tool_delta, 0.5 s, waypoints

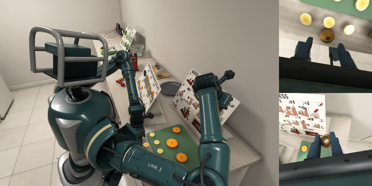R 302 435 548, 51 74 43, 65 0 -76, 22. L -42 711 614, 0 100 0, 30 0 -95, 60. Base. Camera 785, -3 55 83, 100 5 0

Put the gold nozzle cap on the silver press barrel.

R500498498500499500492 L500503507500500500500 B500500500
